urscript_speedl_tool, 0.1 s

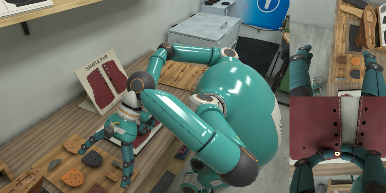R 11 768 776, 1 100 0, 56 0 83, 14, tips 0 -17 129, 12 14 130, -12 14 131. L -108 482 359, -42 82 -39, -84 -19 51, 126, tips 0 75 145, 12 -74 147, -12 -74 147. Base. Camera 1611, 0 58 81, 100 0 0

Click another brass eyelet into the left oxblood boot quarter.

speedl(in_tool([0.000, 0.000, 0.000, 0.00, 0.00, 0.00]), a=5) # right
rq_move(247) # right
set_thumb([0.000, 0.000, 0.000]) # right
set_index([0.000, 0.000, 0.000]) # right
set_middle([0.000, 0.000, 0.000]) # right
speedl(in_tool([0.000, 0.000, 0.000, 0.00, 0.00, 0.00]), a=5) # left
rq_move(0) # left
set_thumb([0.000, 0.000, 0.000]) # left
set_index([0.000, 0.000, 0.000]) # left
set_middle([0.000, 0.000, 0.000]) # left
set_base([0.000, 0.000, 0.00])
